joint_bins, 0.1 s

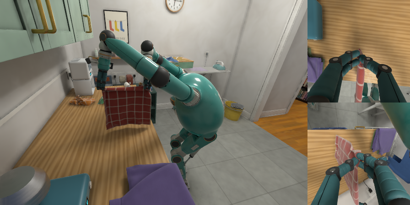R joints 153 7 -62 52 118 -80 -25, 338 326 1164, -7 51 -86, -36 79 50, 0, tips 0 -9 146, 12 2 147, -12 2 147. L joints 154 79 -95 65 -81 109 -54, 565 413 1181, 21 15 -97, 36 -93 -6, 0, tips 0 9 146, 12 -5 148, -12 -4 146. Torso joints 374. Base. Camera 236 1059 1433, 7 -89 -44, -99 -10 3

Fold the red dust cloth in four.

128 128 128 129 127 129 128 0 128 128 128 128 128 128 128 128 128 127 128 129 127 129 128 128 0 128 128 128 128 128 128 128 128 128 128 128 128 128
